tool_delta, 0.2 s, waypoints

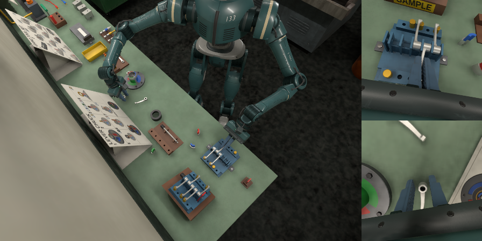R -397 1045 672, 16 99 -5, -30 0 -96, 27. L 134 1011 347, -58 64 -50, -66 0 75, 4. Base. Camera 1062, -7 90 44, 100 7 0

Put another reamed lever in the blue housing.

R500500500500500500475 L500500500501500499515 B500500500
